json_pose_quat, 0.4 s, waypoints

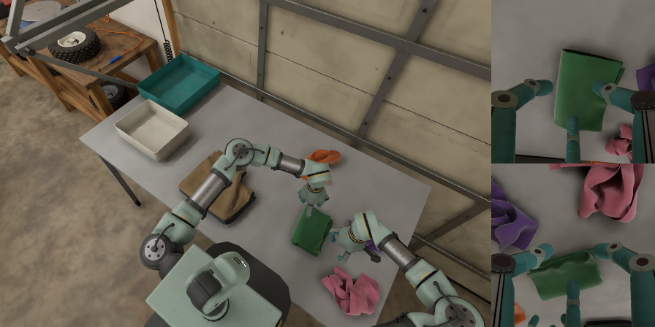R 456 -209 949, 0 5 -100, -74 67 3, 57, tips 0 -36 147, 32 18 147, -32 18 147. L 546 -35 928, 1 -8 -100, 74 -67 6, 57, tips 0 36 147, 31 -18 147, -32 -18 147. Base. Camera 1 -114 1959, 45 33 -83, 59 -81 0
{"right": {"position": [0.456, -0.209, 0.949], "rotation": [0.012, -0.405, 0.914, 0.022], "gripper": 0.057, "thumb": [0.000, -0.036, 0.147], "index": [0.032, 0.018, 0.147], "middle": [-0.032, 0.018, 0.147]}, "left": {"position": [0.546, -0.035, 0.928], "rotation": [0.040, 0.914, 0.404, -0.012], "gripper": 0.057, "thumb": [0.000, 0.036, 0.147], "index": [0.031, -0.018, 0.147], "middle": [-0.032, -0.018, 0.147]}, "base": [0.000, 0.000, 0.000]}

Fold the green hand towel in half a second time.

{"right": {"position": [0.467, -0.219, 0.955], "rotation": [0.019, -0.535, 0.844, 0.025], "middle": [-0.032, 0.019, 0.147]}, "left": {"position": [0.531, -0.014, 0.934], "rotation": [0.034, 0.844, 0.536, -0.016], "middle": [-0.031, -0.018, 0.147]}}
